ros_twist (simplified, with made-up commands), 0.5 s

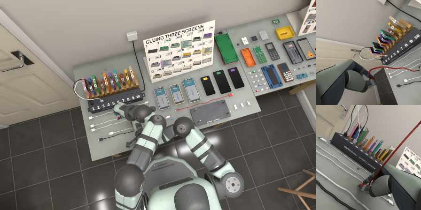R 492 125 28, 32 24 -92, 95 -10 31, 0, tips 13 30 105, 13 48 107, 5 36 62, -8 34 55. L 482 156 312, -19 36 -91, -88 -47 0, 0, tips 13 -32 104, 14 -47 105, 6 -38 52, -8 -36 47. Base. Camera 243 69 1253, 25 -9 -96, -28 -96 2

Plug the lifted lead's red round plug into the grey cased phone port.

right_twist: {linear: {x: 0.000, y: -0.001, z: 0.001}, angular: {x: 0.00, y: 0.00, z: 0.00}}
right_gripper: {position: 0.000}
right_thumb: {thumb_x: 0.000, thumb_y: 0.006, thumb_z: -0.003}
right_index: {index_x: 0.000, index_y: -0.006, index_z: -0.003}
right_middle: {middle_x: 0.000, middle_y: 0.001, middle_z: -0.008}
right_ring: {ring_x: 0.001, ring_y: 0.000, ring_z: -0.006}
left_twist: {linear: {x: 0.000, y: 0.000, z: 0.000}, angular: {x: 0.00, y: 0.00, z: 0.00}}
left_gripper: {position: 0.000}
left_thumb: {thumb_x: 0.000, thumb_y: 0.000, thumb_z: 0.000}
left_index: {index_x: 0.000, index_y: 0.000, index_z: 0.000}
left_middle: {middle_x: 0.000, middle_y: 0.000, middle_z: 0.000}
left_ring: {ring_x: 0.000, ring_y: 0.000, ring_z: 0.000}
cmd_vel: {linear: {x: 0.000, y: 0.000}, angular: {z: 0.000}}
